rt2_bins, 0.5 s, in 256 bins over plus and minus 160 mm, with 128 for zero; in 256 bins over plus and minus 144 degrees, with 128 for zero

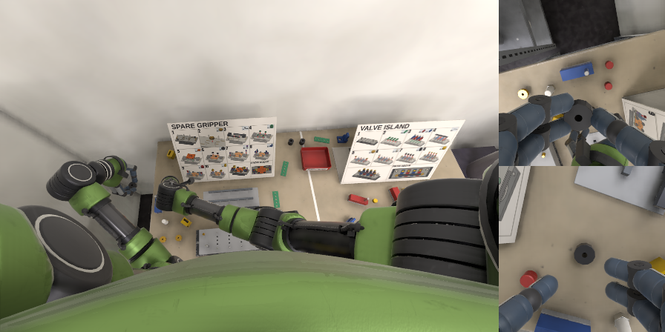R 354 265 76, 0 0 -100, -91 -41 0, 40, tips 0 -29 146, 12 28 147, -12 27 147. L 358 383 251, 0 0 -100, 95 -32 -1, 14, tips 0 15 145, 12 -15 147, -12 -15 146. Base. Head -4 67. Camera 90 -1 965, 39 -3 -92, -7 -100 0

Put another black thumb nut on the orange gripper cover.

0 128 128 128 128 128 128 174 128 128 128 128 128 128 128 128 128 128 128 128 128 128 128 255 128 128 128 128 128 128 128 128 128 128 128 128 128 128
